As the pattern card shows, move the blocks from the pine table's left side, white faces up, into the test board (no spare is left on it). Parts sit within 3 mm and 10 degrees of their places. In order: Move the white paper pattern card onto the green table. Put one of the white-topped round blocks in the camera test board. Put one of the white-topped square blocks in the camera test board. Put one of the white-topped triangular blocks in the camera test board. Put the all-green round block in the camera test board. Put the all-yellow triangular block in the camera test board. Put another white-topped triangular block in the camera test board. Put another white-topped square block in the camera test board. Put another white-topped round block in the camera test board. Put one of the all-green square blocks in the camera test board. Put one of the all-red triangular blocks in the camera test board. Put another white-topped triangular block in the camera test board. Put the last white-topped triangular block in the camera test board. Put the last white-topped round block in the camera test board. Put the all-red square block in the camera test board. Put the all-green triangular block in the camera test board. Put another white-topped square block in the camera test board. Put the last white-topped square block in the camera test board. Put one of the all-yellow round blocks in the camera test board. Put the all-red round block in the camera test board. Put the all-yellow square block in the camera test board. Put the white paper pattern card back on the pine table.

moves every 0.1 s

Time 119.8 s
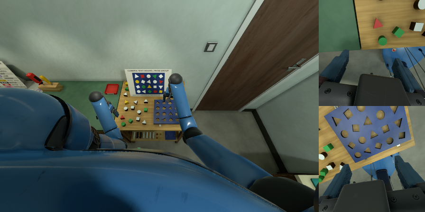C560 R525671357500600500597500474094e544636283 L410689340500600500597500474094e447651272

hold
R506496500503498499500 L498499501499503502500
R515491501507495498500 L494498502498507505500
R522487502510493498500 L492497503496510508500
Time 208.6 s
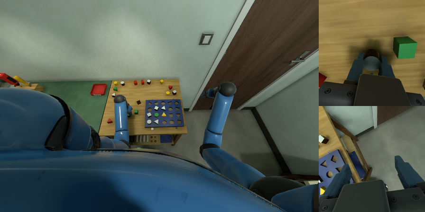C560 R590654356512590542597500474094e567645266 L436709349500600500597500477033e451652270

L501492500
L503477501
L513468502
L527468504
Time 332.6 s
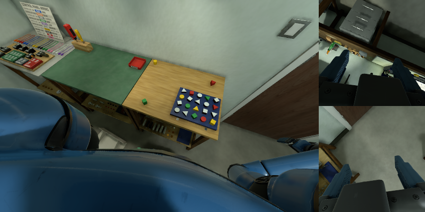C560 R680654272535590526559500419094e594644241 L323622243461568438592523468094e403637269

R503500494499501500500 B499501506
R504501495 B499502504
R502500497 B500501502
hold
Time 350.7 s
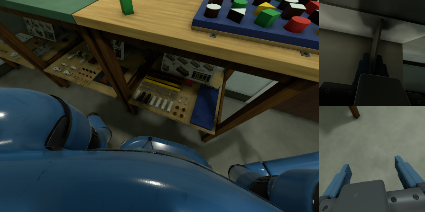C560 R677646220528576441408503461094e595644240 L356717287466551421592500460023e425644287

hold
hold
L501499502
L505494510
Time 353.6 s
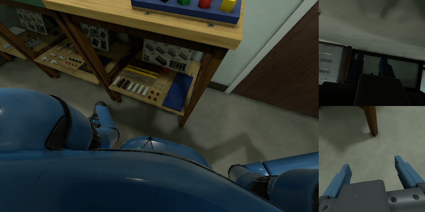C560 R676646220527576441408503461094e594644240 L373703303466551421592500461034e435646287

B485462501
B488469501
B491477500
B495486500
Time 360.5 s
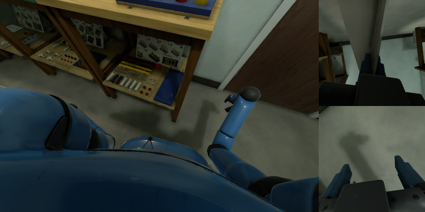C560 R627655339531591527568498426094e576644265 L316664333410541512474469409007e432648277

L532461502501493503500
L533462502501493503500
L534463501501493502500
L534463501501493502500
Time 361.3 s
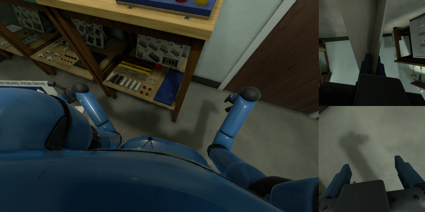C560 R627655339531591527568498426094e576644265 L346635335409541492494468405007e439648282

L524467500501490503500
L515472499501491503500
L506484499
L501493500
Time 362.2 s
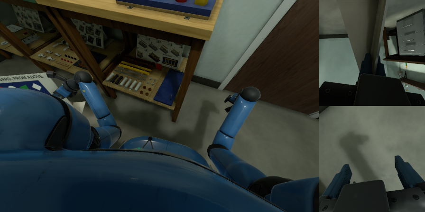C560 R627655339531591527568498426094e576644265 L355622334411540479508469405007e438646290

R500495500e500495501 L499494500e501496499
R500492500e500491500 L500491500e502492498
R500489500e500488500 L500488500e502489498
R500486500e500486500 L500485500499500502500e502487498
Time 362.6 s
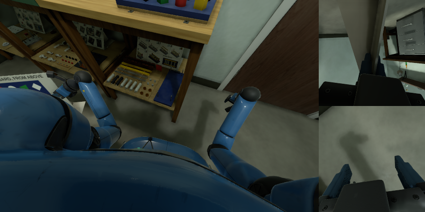C560 R627655339531591527568498426094e576644265 L355622334411540479508469405007e437646290

R500483500e500482500 L500481500e501483498
R500480500e500480500 L500479500500500502500e501481498
R500478500e501479501 L500477500e501480499
R500475500e501478503 L500474499e500479501
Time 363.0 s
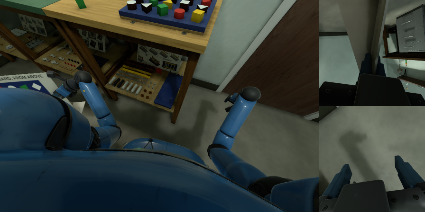C560 R627655340531591527568498426094e576643265 L355622334411540479509469405007e437644290

R500475500e501478503 L500473499500500502500e500479501
R500477500e501479502 L500476500e500480500
R500480500e500480501 L500478500e501481500
R500480499e500480500 L500479500e501481499
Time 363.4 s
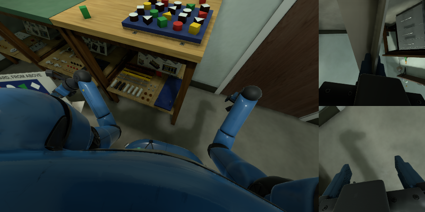C560 R627653340531591527568498426094e576644266 L355620334411539479509469405007e437645291

R500480499e500480500 L500479500e501480499
R501481500e500480500 L500480500e501481498
R501481500e500480500 L501479500e501481499
R500481500e500480500 L501479499e501481499
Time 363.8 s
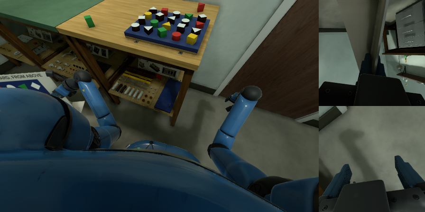C560 R627654339531591527568498426094e576644265 L355620334411539479509469405007e437645291

R500480500e500480501 L500478499e500481499
R500480500e500480501 L500479500e500481499
R500481500e500480500 L500480500e501481499
R500482500e500480500 L500480500e501481499
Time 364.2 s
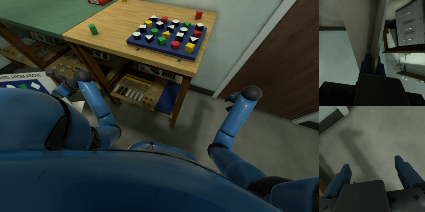C560 R627654340531591527568498426094e576644265 L355620334411539479509469405007e437645291

R500481500e500480500 L500480500e501481499
R500479500e500480501 L500478500e500480500
R500479499e500480501 L500478499e500480500
R500480499e500480500 L500478499e500481499
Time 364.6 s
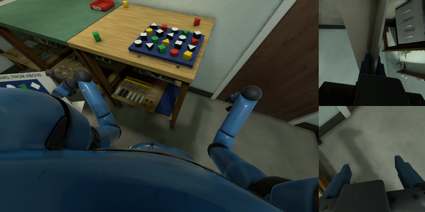C560 R627653340531591527568498426094e576643265 L355620335411540479509469405007e437644291

R500481500e500480500 L500479500e501481499
R500481500e500480500 L500479500e501481499
R500481500e500480500 L500480500e501481499
R500481500e500480500 L500480499e501481498
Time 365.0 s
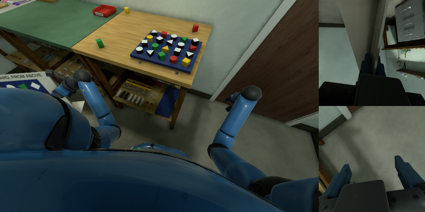C560 R627654339531591527568498426094e576644265 L355620334411539479509469405007e437645291

R500479500e500480501 L500478499e501480499
R500480500e500480501 L500478500e501480499
R501479500e501479501 L501478500e501480500
R500480499e500480500 L501479500e501481499
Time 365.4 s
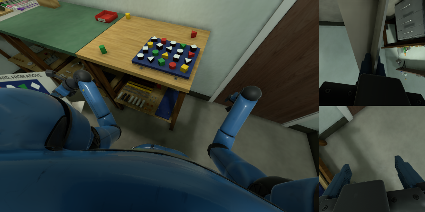C560 R627654340531591527568498426094e576644266 L355620334411539479509469405007e437645291

R500480499e500480500 L500479500e501481499
R500480500e500480501 L500479499e500480499
R500481500e500480500 L500480499e501481499
R500480500e500480501 L500479500e500481499
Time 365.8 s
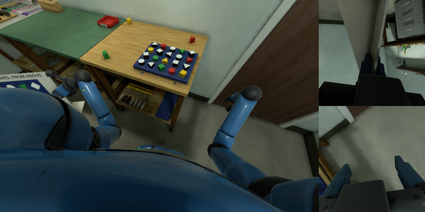C560 R627654339531591527568498426094e576644265 L355620334411540479509469405007e437645290

R500480500e500480501 L500478500e500480500
R501481500e500480500 L500479500e501481499
R501482499e500480500 L500480499e501481498
R500480499e500480500 L500479499e501481499
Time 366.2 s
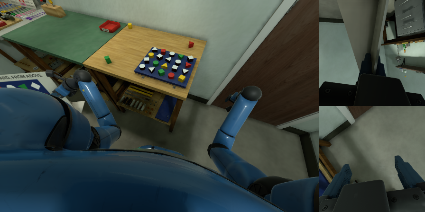C560 R627654339531591527568498426094e576644265 L355620334411539479509469405007e437645290

R500479500e500480501 L500478500e500480500
R500481500e500480501 L500479500e501481499
R500481500e500480500 L501480500e501481499
R500481500e500480500 L501480500e501481498
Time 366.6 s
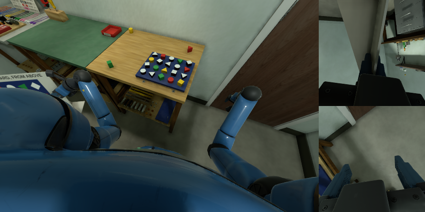C560 R627654339531591527568498426094e576644265 L355620334411539479509469405007e437645290

R500484500e499481499 L500483499e502481497
R500488499e499483498 L500486499e502484496
R500490499e500488499 L500489500e501489498
R500493500e500493501 L500492500e501494499
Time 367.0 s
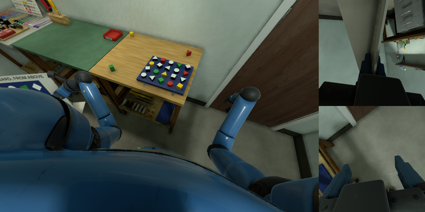C560 R627655340531591527568498426094e576644265 L355622334411539479509469405007e438646290

Re500497501 L500495500e500497499
hold
R501499499
hold
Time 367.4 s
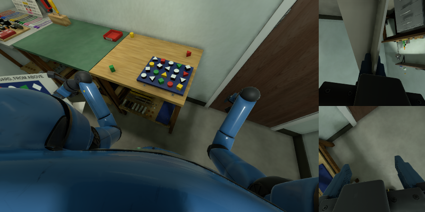C560 R627656339531591527568498426094e576644265 L355622334411539479509469405007e438646290

hold
R500499500
R500497500 L500496500
R500493500e500493501 L500492500e500494500
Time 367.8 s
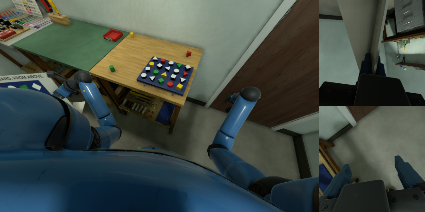C560 R627655339531591527568498426094e576645265 L355622334411539479509469405007e438646290

R500488500e500487500 L501486499e501487499
R500483500e500482500 L501481499e501482498
R500478499e501479501 L500477499e500480500
R500474499e502478503 L500473500e499479502
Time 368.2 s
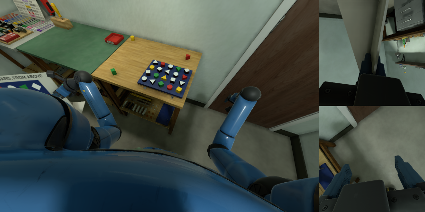C560 R627654339531591527568498426094e576645265 L355621334411540479509469405007e438647290

R500476500e501479502 L500475500e500480501
R501478500e501479502 L500477500e500480500
R501481500e500480500 L500479499e501481499
R500481500e500480500 L500479499e501481499
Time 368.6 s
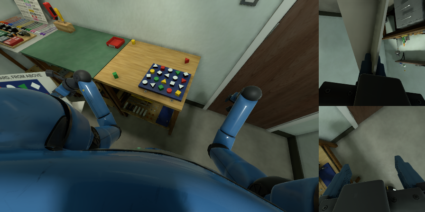C560 R627654339531591527568498426094e576645265 L355620334411539479509469405007e437646291

R500480499e500480500 L501479499e501481499
R500480499e500480500 L501479500e501481499
R500481500e500480500 L500479500e501481499
R500480500e500480501 L500479500e500480499
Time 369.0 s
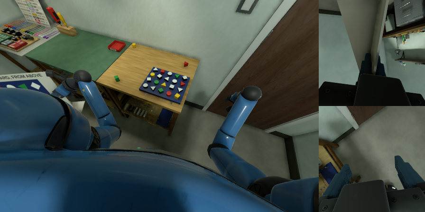C560 R627654339531591527568498426094e576645265 L355620334411539479509469405007e437646291

R500479500e500480501 L500479499e500480499
R500480500e500480501 L500479499e501480499
R501481500e500480500 L500479499e501481499
R501481499e500480500 L500479500e501481499
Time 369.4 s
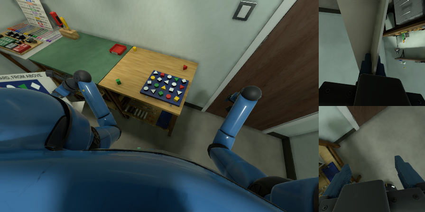C560 R627654340531591527568498426094e576645265 L355620334411539479509469405007e437647290

R500480499e500480500 L501479500e501480499
R500480500e500480500 L501479500e501480499
R500481500e500480500 L500480499e501481499
R500485500e499481499 L500483499e501482497
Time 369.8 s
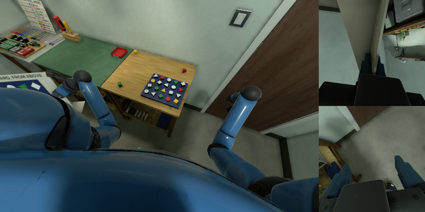C560 R627654340531591527568498426094e576645265 L355621334411539479509469405007e437647290

R500490499e499485498 L500488500e502486497
hold
hold
hold
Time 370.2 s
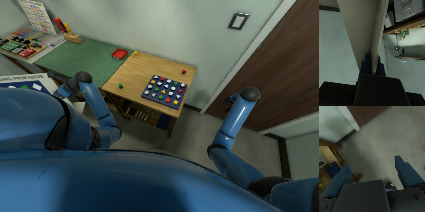C560 R627656339531591527568498426094e576644265 L355622334411539479509469405007e438646290

hold
hold
hold
B502499494
R501499500 B505498484
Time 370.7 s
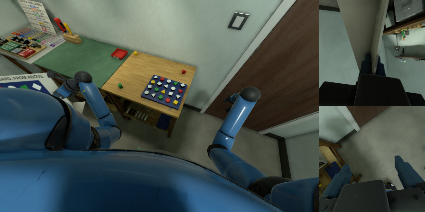C560 R627655339532591527568498426094e576644265 L355622335411540479509469405007e438646290

B509497472
B513495461
B517493450
B519492442
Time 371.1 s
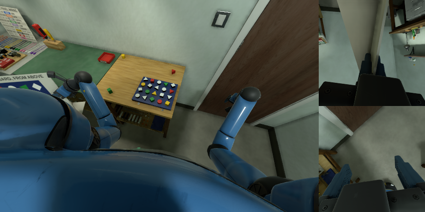C560 R628655340532591527568498426094e578644264 L355622335411540479509469405007e440646292

B521491435
B522490430
B524489427
B524489425
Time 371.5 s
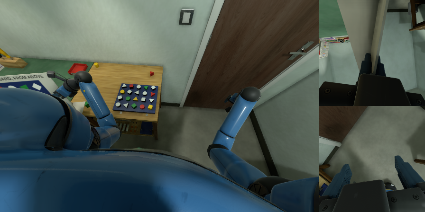C560 R627655339531591527568498426094e576644265 L355622335411540479509469405007e438646290

B524489426
B522490429
B521491434
B519492441
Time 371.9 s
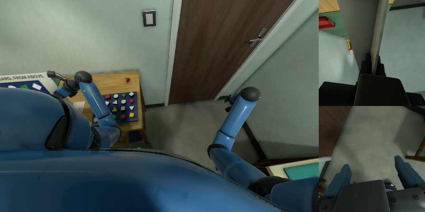C560 R627656339531591527568498426094e576644264 L355622334410539479509469405007e437646289

B516493450
B513494460
R499499499 B510496470
B506498482
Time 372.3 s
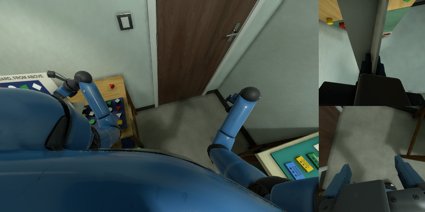C560 R627656339531591527568498426094e575644264 L355622334410539479509469405007e437646289

hold
L498499498500500502500
hold
hold
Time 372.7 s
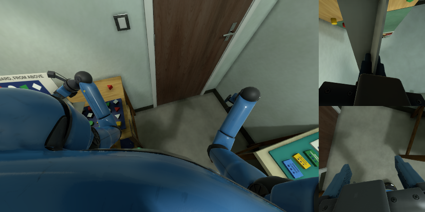C560 R627655340531591527568498426094e576644265 L355622335410539479509469405007e438646290

hold
L505499516500498502500
L507501532500496501500
L508501543500495501500
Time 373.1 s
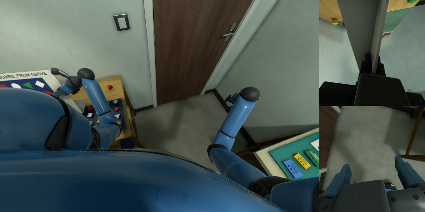C560 R627655340531591527568498426094e576644265 L356622341411539475513469406007e437643296

L509501547500495501500
L510501548500495501500
L511501548500495501500
L511501548501495501500
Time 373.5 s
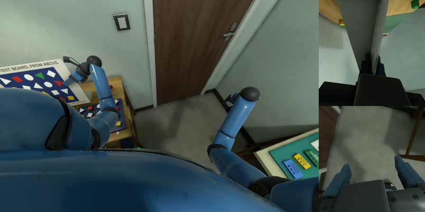C560 R627655339531591527568498426094e576644265 L361624363414539466522469408007e435633313

L510503546501495501500
L507518536500497501500
L505533523500498501500
L503536510
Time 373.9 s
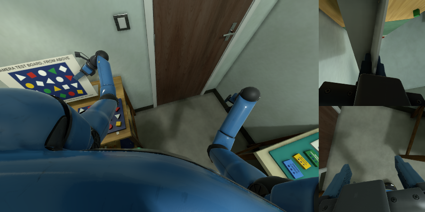C560 R627655339531591527568498426094e576644264 L364632379417539461528469409007e435621326

L501530502
L500522499
L500514499
L501509499
